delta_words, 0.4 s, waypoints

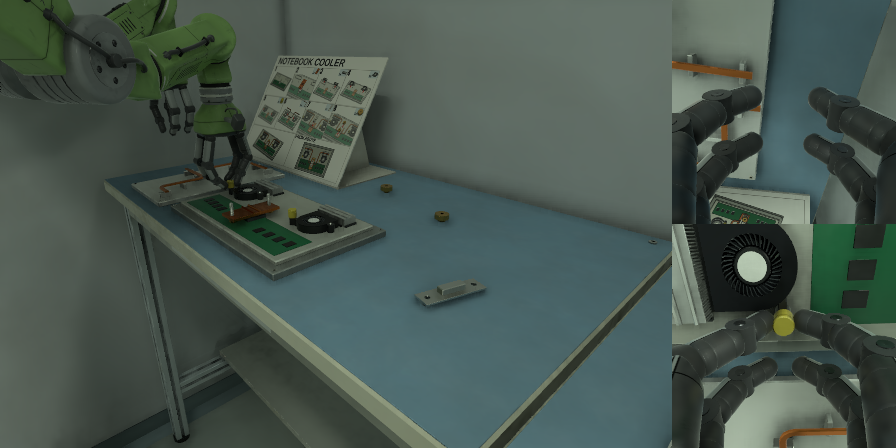R -223 247 827, 0 100 0, -76 0 -65, 11, tips 18 -13 147, 18 14 147, -18 13 147, -18 -13 147. L -382 176 1020, 0 100 0, -74 0 68, 29, tips 18 23 146, 18 -22 147, -18 -23 146, -18 23 146. Base. Camera 283, 0 39 92, 100 1 0

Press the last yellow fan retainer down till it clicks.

R right 0 close 1t501500500i500500499m500492500r500508500 L right 0t500500500i500500500m500500500r500500500 B500500500
